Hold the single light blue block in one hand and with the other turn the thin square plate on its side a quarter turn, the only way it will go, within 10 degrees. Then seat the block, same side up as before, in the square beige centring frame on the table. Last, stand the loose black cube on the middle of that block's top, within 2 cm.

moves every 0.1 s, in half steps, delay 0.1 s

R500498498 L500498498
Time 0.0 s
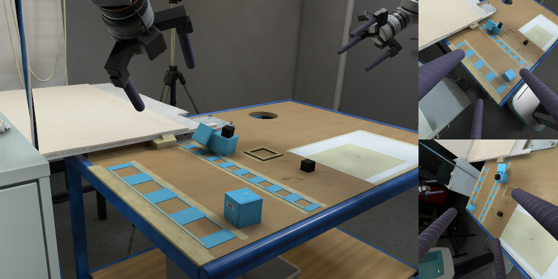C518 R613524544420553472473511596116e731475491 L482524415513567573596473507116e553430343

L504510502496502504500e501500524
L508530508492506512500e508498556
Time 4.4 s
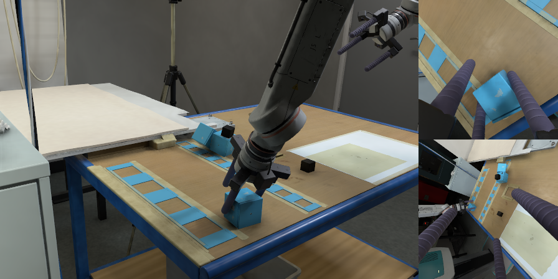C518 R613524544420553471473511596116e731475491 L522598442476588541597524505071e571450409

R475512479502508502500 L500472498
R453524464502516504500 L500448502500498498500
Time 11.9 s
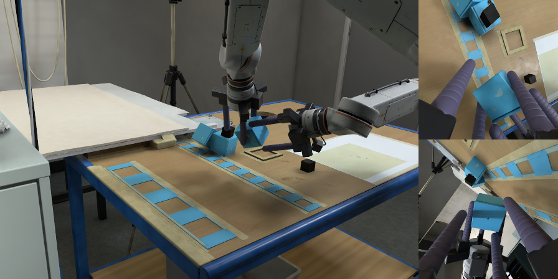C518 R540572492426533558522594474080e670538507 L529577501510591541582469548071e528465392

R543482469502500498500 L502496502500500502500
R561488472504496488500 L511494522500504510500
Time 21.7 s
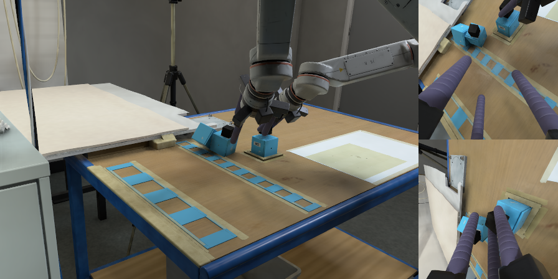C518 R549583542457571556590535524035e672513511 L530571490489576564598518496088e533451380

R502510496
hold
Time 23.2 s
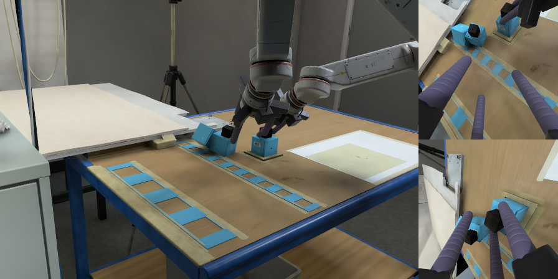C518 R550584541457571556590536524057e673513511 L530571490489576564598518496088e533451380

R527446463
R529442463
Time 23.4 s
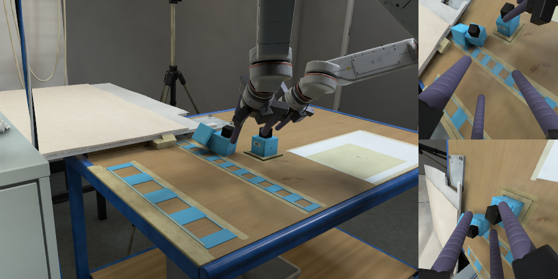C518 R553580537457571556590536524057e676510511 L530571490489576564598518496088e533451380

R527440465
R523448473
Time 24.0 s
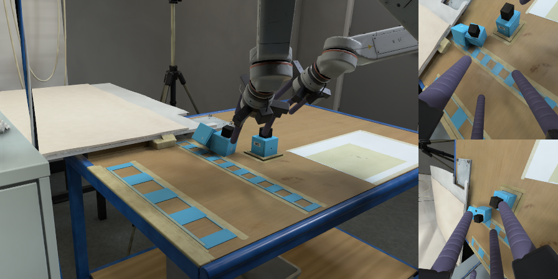C518 R560565528457571556590536524057e682502511 L530570490489576564598518496088e533451380

hold
hold
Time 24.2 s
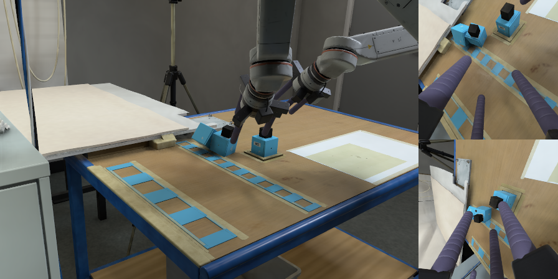C518 R560565528457571556590536524057e682502511 L530571490489576564598518496088e533451380

hold
hold
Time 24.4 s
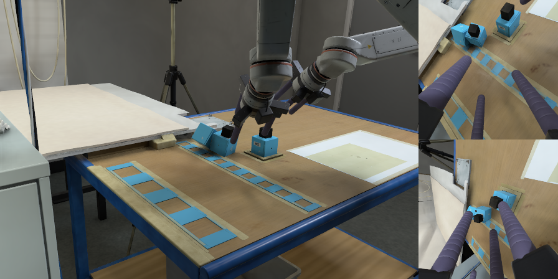C518 R560565528457571556590536524057e682502511 L530571490489576564598518496088e533451380

hold
hold
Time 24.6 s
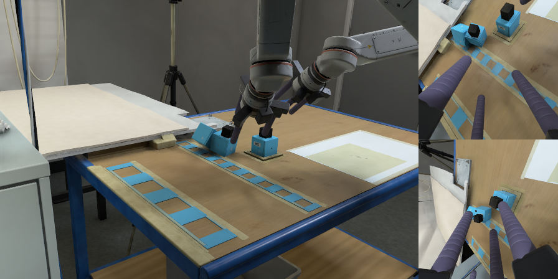C518 R560565528457571556590536524057e682502511 L530571490489576564598518496088e533451380

hold
hold
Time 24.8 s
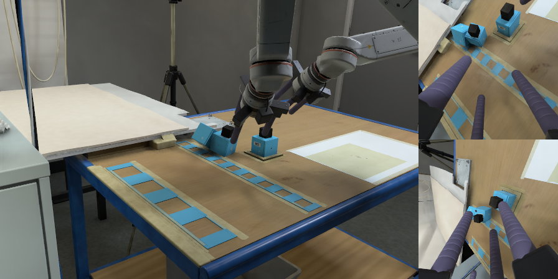C518 R560565528457571556590536524057e682502511 L530571490489576564598518496088e533451380

hold
hold
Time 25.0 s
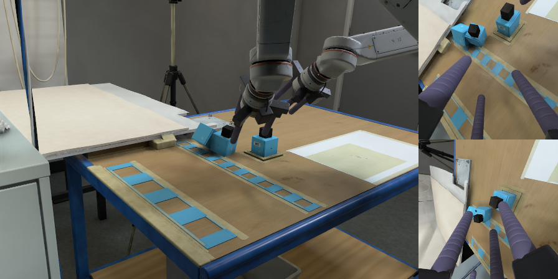C518 R560565528457571556590536524057e682502511 L530571490489576564598518496088e533451380

done
